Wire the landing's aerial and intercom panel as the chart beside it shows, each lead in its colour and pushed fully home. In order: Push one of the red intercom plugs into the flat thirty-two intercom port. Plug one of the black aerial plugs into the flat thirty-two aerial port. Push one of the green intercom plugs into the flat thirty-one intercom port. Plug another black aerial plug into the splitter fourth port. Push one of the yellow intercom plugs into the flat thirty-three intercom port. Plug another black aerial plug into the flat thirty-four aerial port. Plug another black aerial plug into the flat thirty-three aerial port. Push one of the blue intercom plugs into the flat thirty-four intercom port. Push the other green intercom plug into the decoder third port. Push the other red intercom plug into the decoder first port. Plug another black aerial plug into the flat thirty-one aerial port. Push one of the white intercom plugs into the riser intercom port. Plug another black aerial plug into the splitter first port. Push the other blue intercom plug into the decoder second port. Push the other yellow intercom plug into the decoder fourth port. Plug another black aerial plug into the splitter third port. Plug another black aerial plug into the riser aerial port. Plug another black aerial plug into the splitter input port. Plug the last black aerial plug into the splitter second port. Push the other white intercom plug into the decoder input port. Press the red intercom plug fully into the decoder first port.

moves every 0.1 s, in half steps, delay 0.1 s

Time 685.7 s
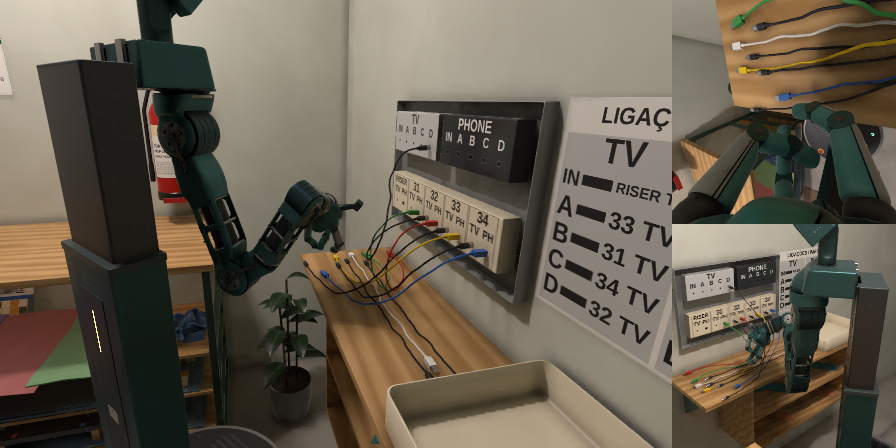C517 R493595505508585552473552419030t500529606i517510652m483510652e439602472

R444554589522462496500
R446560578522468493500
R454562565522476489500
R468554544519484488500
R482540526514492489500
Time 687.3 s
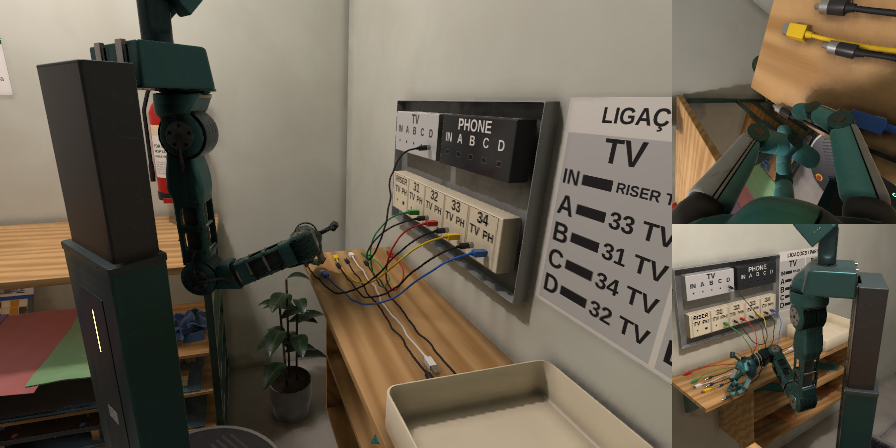C517 R480616528498572569502569428030t500529606i517510652m483510652e417605478

R500524500
R500514500
R497510500i503502502
Ri507504504
Ri510506505
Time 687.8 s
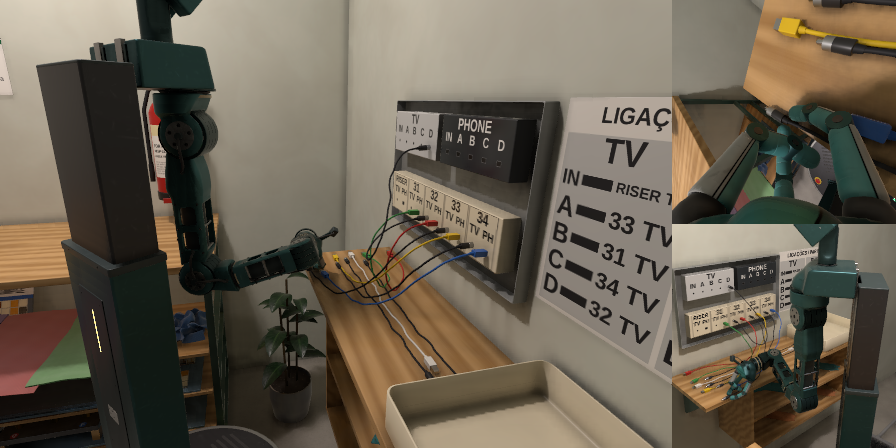C517 R480619528500571570502570429027t500529606i514508651m483510652e417605478

Ri505503504m508495500
Ri493496501m516491492
Ri484491492m517490491
Rm514492491
Ri488493492m516491489
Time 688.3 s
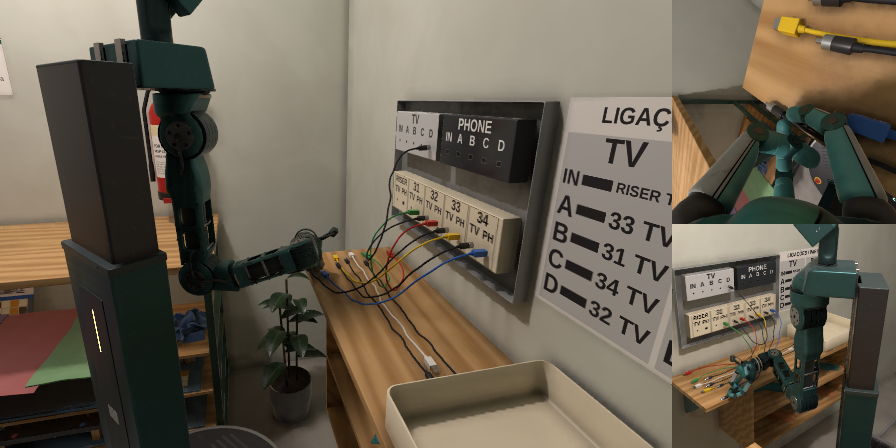C517 R480620528499572570502570428015t500530606i509505651m494504648e417605478

Ri488493493m516491488
Rt500500499i487493493
Rt500500498
hold
R498504501
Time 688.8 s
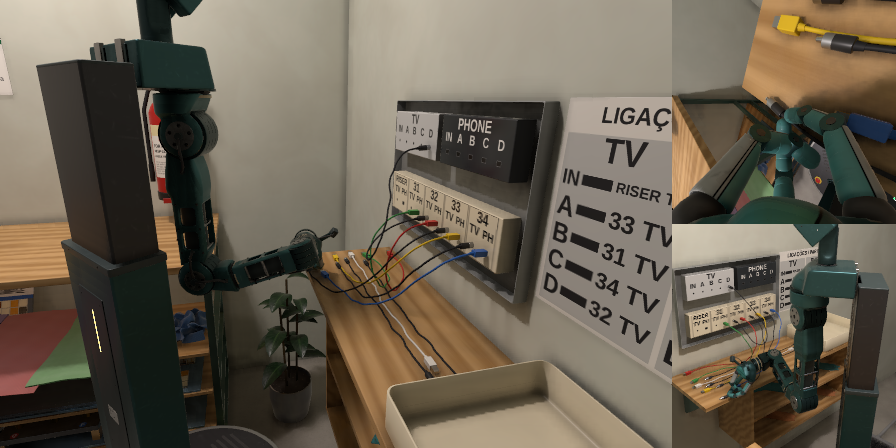C517 R480620528499572570502570428014t500529605i508505650m494503648e417605478

hold
hold
R502494503
R508486504
R515484506t500500502
R519490506i487492492
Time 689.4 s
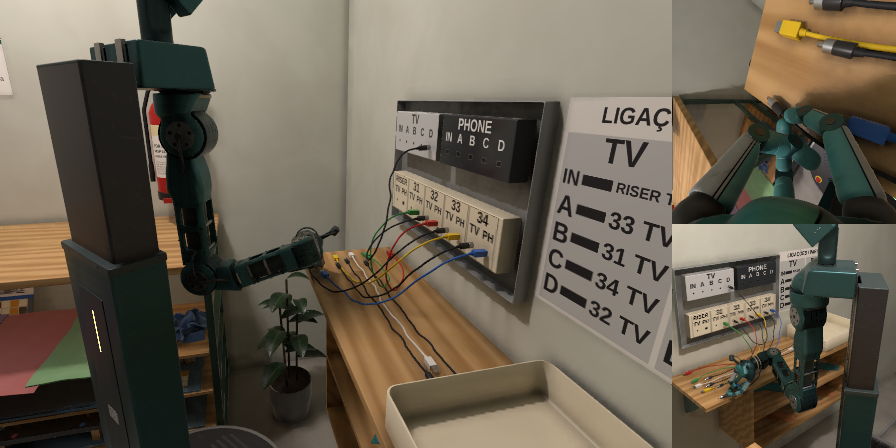C517 R482618529499572569502569428014t500529605i508505651m494503648e419605478

R522498506t500500499i486492492
R524504505
R518510504
R512514503i485492491
R506510501
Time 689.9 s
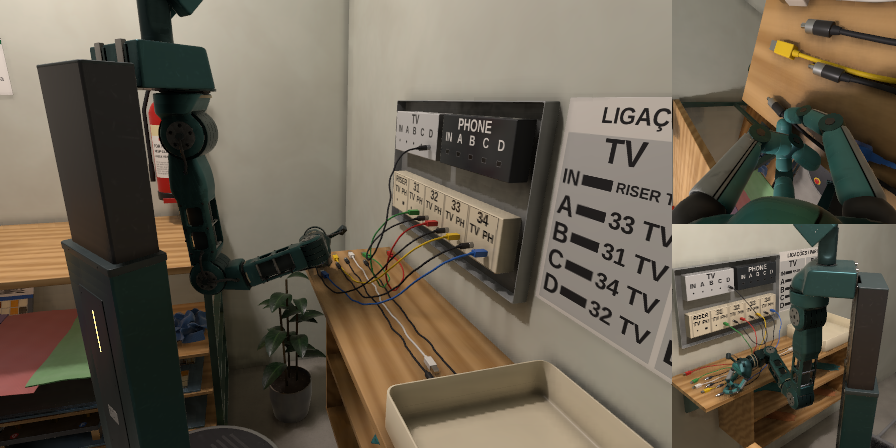C517 R487619530498572569502570428014t500529604i508505651m494503648e423605478

hold
hold
hold
Rt500500502i501501498m498501499
Ri509505499m491505499
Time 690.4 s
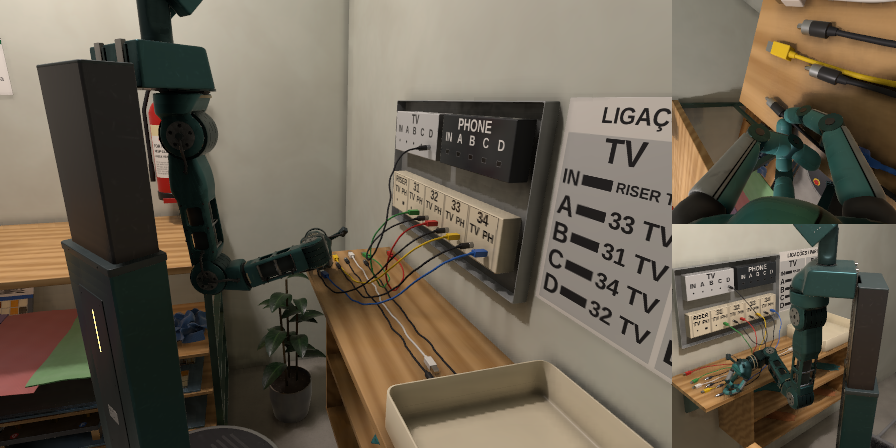C517 R487620530499572570502570428014t500529605i508505651m494503648e424605478

Rt500499500
Rt500500499i509505499m491505499
Ri510506500m492505502
Ri512507501m496502502
Ri514508504
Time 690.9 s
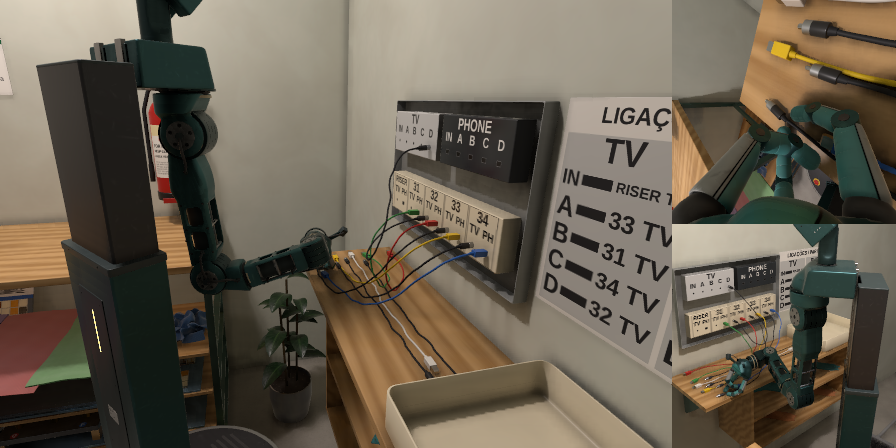C517 R487619530499572570502570428030t500529605i518510647m483510647e423605478

Rt500500501i512507506m499500503
Rt500500502i505503505
R503506500i499500504m500500501
Ri495497503m501500499
Ri494497502m501499498
